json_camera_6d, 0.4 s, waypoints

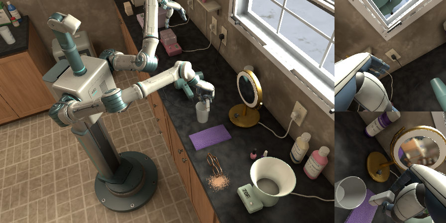R 197 -51 1285, 14 87 47, 97 -21 11, 1, tips 15 35 122, 15 68 123, 6 35 84, -8 30 76, -18 32 68. L 47 -484 1388, 11 65 75, -86 44 -26, 93, tips 15 10 122, 21 -103 119, 4 -105 123, -13 -106 119, -28 -102 98. Camera 1135, -11 -65 -75
{"right": {"position": [0.197, -0.051, 1.285], "rotation": [-0.193, -0.438, 0.878, 0.971, -0.214, 0.107], "gripper": 0.001, "thumb": [0.015, 0.035, 0.122], "index": [0.015, 0.068, 0.123], "middle": [0.006, 0.035, 0.084], "ring": [-0.008, 0.030, 0.076], "little": [-0.018, 0.032, 0.068]}, "left": {"position": [0.047, -0.484, 1.388], "rotation": [0.495, 0.619, -0.610, -0.862, 0.437, -0.256], "gripper": 0.093, "thumb": [0.015, 0.010, 0.122], "index": [0.021, -0.103, 0.119], "middle": [0.004, -0.105, 0.123], "ring": [-0.013, -0.106, 0.119], "little": [-0.028, -0.102, 0.098]}}

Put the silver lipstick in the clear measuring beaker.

{"right": {"position": [0.179, -0.082, 1.304], "rotation": [-0.117, -0.472, 0.874, 0.990, -0.128, 0.063], "gripper": 0.000, "thumb": [0.015, 0.037, 0.122], "index": [0.015, 0.066, 0.123], "middle": [0.006, 0.035, 0.085], "ring": [-0.008, 0.031, 0.076], "little": [-0.018, 0.032, 0.068]}, "left": {"position": [0.048, -0.484, 1.388], "rotation": [0.495, 0.618, -0.611, -0.862, 0.437, -0.256], "gripper": 0.093, "thumb": [0.015, 0.010, 0.122], "index": [0.021, -0.103, 0.119], "middle": [0.004, -0.105, 0.123], "ring": [-0.013, -0.106, 0.119], "little": [-0.028, -0.102, 0.098]}}
